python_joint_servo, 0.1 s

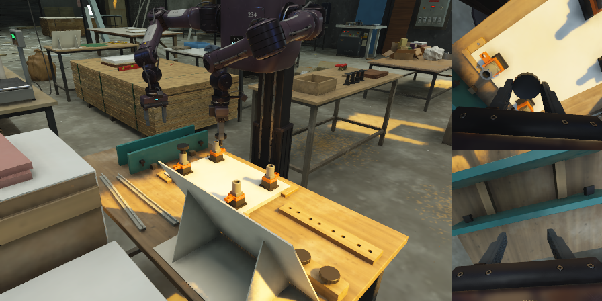R joints 87 87 -120 122 -61 -17 -134, 303 -360 150, 0 0 -100, 96 -27 0, 68. L joints 85 8 -112 117 -72 -15 154, 269 -3 173, 0 0 -100, 69 73 0, 47. Torso joints 879. Base. Camera 1128 744 625, -70 -58 -42, -65 76 1
right.servo_j([1.526, 1.510, -2.093, 2.127, -1.071, -0.294, -2.331])
right.gripper.move(0.068)
left.servo_j([1.488, 0.144, -1.956, 2.048, -1.252, -0.257, 2.692])
left.gripper.move(0.047)
torso.move(0.879)
base.move(0.000, 0.000, 0.000)

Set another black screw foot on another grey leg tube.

right.servo_j([1.525, 1.508, -2.095, 2.126, -1.068, -0.295, -2.331])
left.servo_j([1.467, -0.040, -1.940, 1.971, -1.269, -0.236, 2.731])
left.gripper.move(0.037)
